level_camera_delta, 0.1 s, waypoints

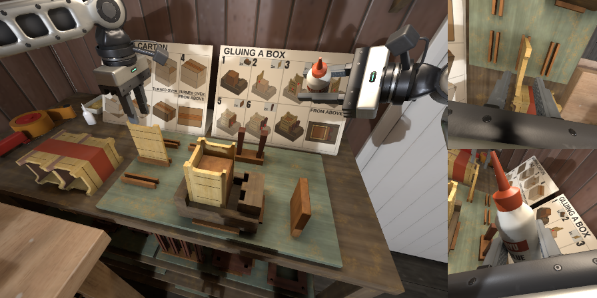R 171 165 379, -78 27 56, 25 -68 68, 39. L -207 248 404, 0 100 0, -24 0 -97, 35. Base. Head 14 42. Camera 430, 0 67 74, 100 0 0

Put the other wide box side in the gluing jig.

R499499500500499500498 L501518499500500501500 B500500501 E497498
